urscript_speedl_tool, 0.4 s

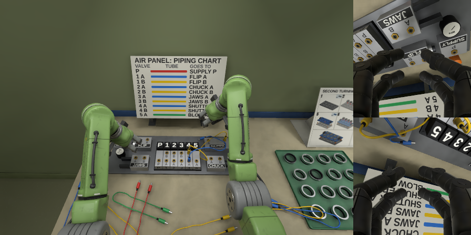R 137 542 512, -17 91 37, -91 0 -42, 17, tips 19 -16 147, 18 17 146, -18 16 147, -18 -17 147. L -190 592 421, 14 94 31, -91 0 42, 22, tips 18 19 147, 18 -19 146, -18 -19 146, -18 19 146. Base. Head 0 46. Camera 742, 0 72 70, 100 0 0

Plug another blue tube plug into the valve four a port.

speedl(in_tool([-0.015, 0.018, 0.018, -0.10, 0.14, 0.48]), a=5) # right
rq_move(214) # right
set_thumb([0.000, -0.002, 0.000]) # right
set_index([0.000, 0.003, 0.000]) # right
set_middle([0.000, 0.004, 0.000]) # right
set_ring([0.000, -0.002, 0.000]) # right
speedl(in_tool([0.000, 0.002, 0.001, 0.00, 0.00, 0.00]), a=5) # left
rq_move(210) # left
set_thumb([0.000, 0.000, 0.000]) # left
set_index([0.000, 0.000, 0.000]) # left
set_middle([0.000, 0.000, 0.000]) # left
set_ring([0.000, 0.000, 0.000]) # left
set_base([0.000, 0.000, 0.000])
set_head([0.00, 0.00])
